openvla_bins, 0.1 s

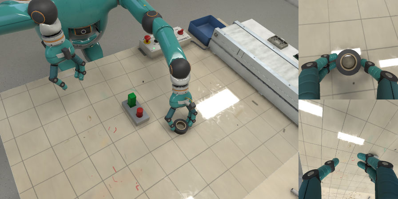R -261 -64 759, 7 71 70, 59 -60 54, 44, tips 0 -31 146, 12 30 146, -12 30 147. L 126 98 896, 8 88 47, -91 26 -32, 55, tips 0 38 145, 12 -34 146, -12 -35 146. Camera 774, 10 -61 -79

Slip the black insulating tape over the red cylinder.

128 128 128 128 128 128 89 128 128 128 128 128 128 128 128 128 128 128 128 128 128 128 79 128 128 128 128 128 128 128 128 128
